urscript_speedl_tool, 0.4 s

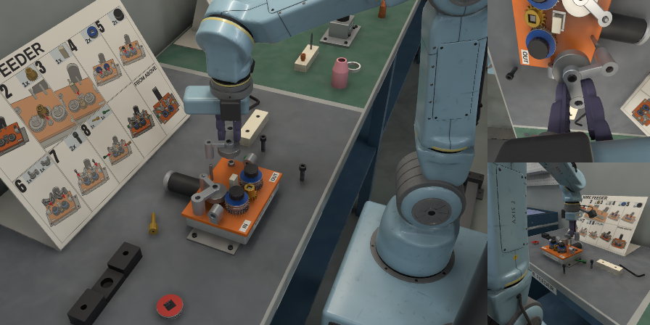R -32 570 724, 0 100 0, -100 0 4, 14. Camera 698, -2 66 75, 100 3 0

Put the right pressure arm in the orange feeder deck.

speedl(in_tool([0.004, 0.000, 0.020, 0.01, 0.01, -0.04]), a=5)
rq_move(255)
